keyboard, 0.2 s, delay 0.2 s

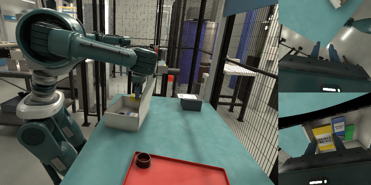R 13 326 862, -1 100 0, -26 -1 -96, 52. L -87 260 1092, 1 100 1, -96 1 -27, 30. Base. Camera 442, 2 34 94, 100 -5 0

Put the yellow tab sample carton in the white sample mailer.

R> d1 f30 x12
